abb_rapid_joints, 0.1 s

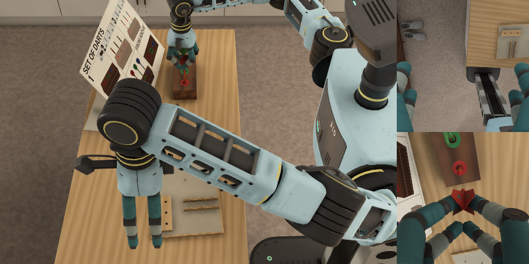R joints 90 80 -90 95 -89 90 28, 450 -448 177, 0 1 -100, -98 22 0, 4, tips 18 -9 132, 19 11 132, -19 6 131, -19 -7 131. L joints 144 23 -128 47 -47 115 -74, 502 267 526, 0 0 -100, 0 -100 0, 112, tips 19 66 131, 19 -66 131, -19 -66 131, -19 66 131. Torso joints 731. Base. Camera 423 666 1194, -1 -63 -78, -100 3 -1
T_ROB_R: MoveAbsJ [90.0,79.8,-90.1,94.7,-89.4,89.6,27.6], vmax, fine, tool0;
T_ROB_R: g_MoveTo 3.8;
T_ROB_R: Set_thumb [18.3,-9.2,131.7];
T_ROB_R: Set_index [18.6,10.8,131.7];
T_ROB_R: Set_middle [-18.6,6.4,130.9];
T_ROB_R: Set_ring [-18.6,-6.8,130.7];
T_ROB_L: MoveAbsJ [144.0,23.4,-127.9,46.8,-47.0,115.3,-73.5], vmax, fine, tool0;
T_ROB_L: g_MoveTo 111.7;
T_ROB_L: Set_thumb [18.6,66.1,131.0];
T_ROB_L: Set_index [18.6,-66.1,131.0];
T_ROB_L: Set_middle [-18.6,-66.1,131.0];
T_ROB_L: Set_ring [-18.6,66.1,131.0];
Set_torso [731.0];
Set_base [0.0,0.0,0.0];

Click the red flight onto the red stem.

T_ROB_R: MoveAbsJ [89.9,79.6,-89.7,91.6,-89.9,90.2,27.8], vmax, fine, tool0;
T_ROB_R: g_MoveTo 0.0;
T_ROB_R: Set_thumb [18.3,-5.5,130.5];
T_ROB_R: Set_index [18.6,3.9,129.7];
T_ROB_R: Set_middle [-18.6,3.2,129.4];
T_ROB_R: Set_ring [-18.6,-3.5,129.3];
Set_base [-0.1,0.0,0.0];
